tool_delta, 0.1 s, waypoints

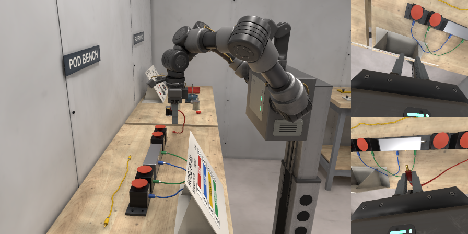R -11 438 1408, -12 98 -13, -12 12 99, 13. L 0 358 1012, 0 100 0, 1 0 100, 28. Base. Camera 733, 0 33 94, 100 0 0

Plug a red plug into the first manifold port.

R503470535500499501487 L500501500500501499500 B500500500
